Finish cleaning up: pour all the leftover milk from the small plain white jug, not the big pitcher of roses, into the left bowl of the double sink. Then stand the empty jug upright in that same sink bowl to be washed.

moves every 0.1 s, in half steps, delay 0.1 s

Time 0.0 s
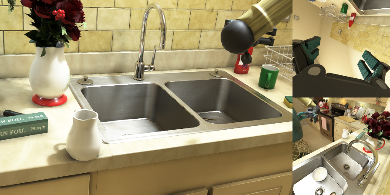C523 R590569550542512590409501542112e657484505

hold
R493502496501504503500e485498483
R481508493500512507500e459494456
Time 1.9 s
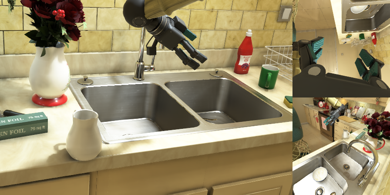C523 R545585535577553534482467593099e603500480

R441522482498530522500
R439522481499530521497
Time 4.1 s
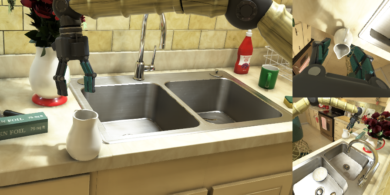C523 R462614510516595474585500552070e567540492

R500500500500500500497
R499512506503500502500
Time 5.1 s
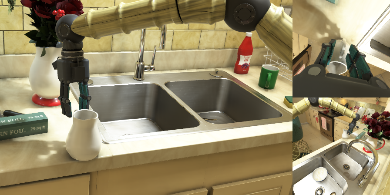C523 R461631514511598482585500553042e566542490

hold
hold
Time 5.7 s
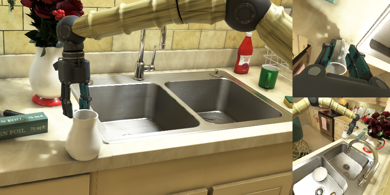C523 R462632515511598482585500553020e566542490

hold
hold
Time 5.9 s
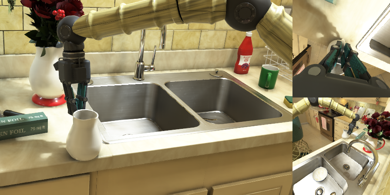C523 R462632515511598482585500553010e566541490

R500490500
R500478500
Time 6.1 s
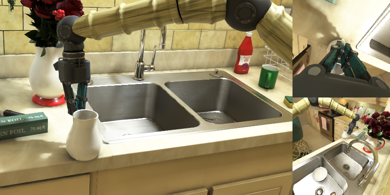C523 R462632515511598482585500553010e566541490

R503456502
R508436505500500500500
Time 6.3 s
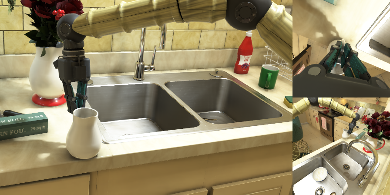C523 R462630515511598483585500553010e566541490

R507440507
R505470503
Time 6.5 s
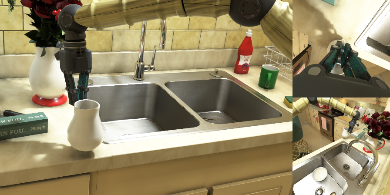C523 R463622516511598483585500553010e568538490

R500494500
hold
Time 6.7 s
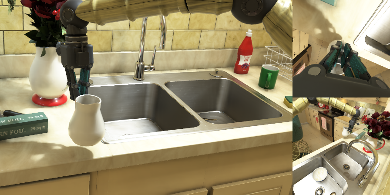C523 R463621516511598483585500553010e569537490

hold
R503494499498500499500
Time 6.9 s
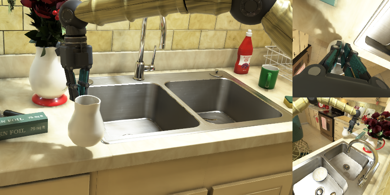C523 R463621516511598483585500553010e569537490

R503494499498498499500
R505490496498490499500
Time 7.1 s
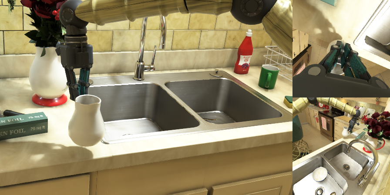C523 R463621516511598483584500554010e569537490

R511482493498482499500
R521476497500474500500
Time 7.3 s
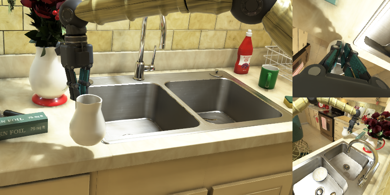C523 R464620515512598484582500558010e569536490

R530476505501466503500
R538482519502464504500
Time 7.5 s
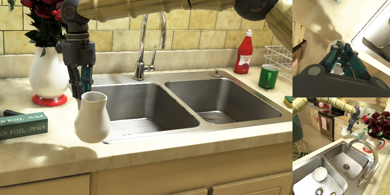C523 R466618515513598486575500567010e570534489

R542486531503466507500
R544490539505466508500
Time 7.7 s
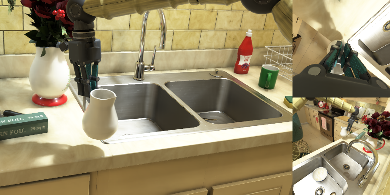C523 R471616518512599490564500577010e574530489

R544494547506466509500
R542496553507468511500
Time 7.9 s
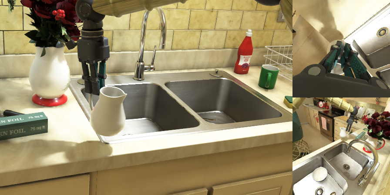C523 R475616523510599494554500584010e578524491

R539498558508468514500
R537500561507468516500
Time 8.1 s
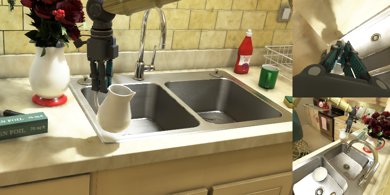C523 R481616531503600499540500592010e586517495

R534502562505470518500
R532502562504472519500
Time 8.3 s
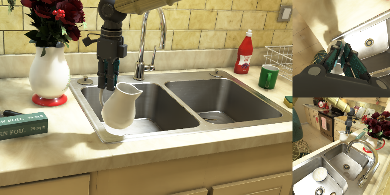C523 R484617536498600501531500595010e589515497

R530502561504474519500
R527502559503474521500
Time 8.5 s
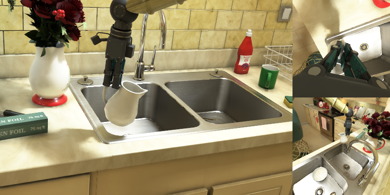C523 R487618543489599502520500598010e595512503

R524502555502474523500
R524500553501476524500
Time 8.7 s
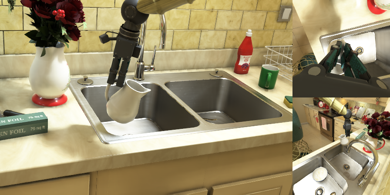C523 R490619551478598502508500600010e605509514

R521498549500476526500
R519498545497476527500
